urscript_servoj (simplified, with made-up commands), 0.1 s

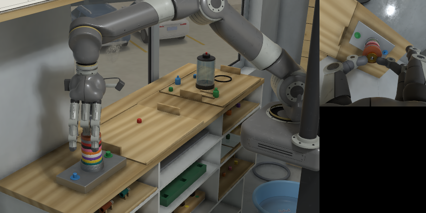R joints -35 43 35 65 -52 94 -83, 453 540 152, 0 0 -100, -53 85 0, 21, tips 0 -25 158, 30 99 175, 0 19 160, -30 98 175. Torso joints 665. Base. Camera -487 1555 812, 52 -76 -39, -82 -57 1
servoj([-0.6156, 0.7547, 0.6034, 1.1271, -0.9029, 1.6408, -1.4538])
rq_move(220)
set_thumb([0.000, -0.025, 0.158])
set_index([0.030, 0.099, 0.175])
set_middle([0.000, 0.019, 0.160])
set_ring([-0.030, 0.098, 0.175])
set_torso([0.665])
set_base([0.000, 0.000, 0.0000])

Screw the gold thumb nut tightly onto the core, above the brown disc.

servoj([-0.6431, 0.7437, 0.5465, 1.1277, -0.8583, 1.6290, -1.1219])
rq_move(244)
set_thumb([0.000, -0.019, 0.155])
set_index([0.030, 0.098, 0.175])
set_middle([0.000, 0.009, 0.155])
set_ring([-0.030, 0.094, 0.176])
set_base([0.000, 0.000, 0.0001])
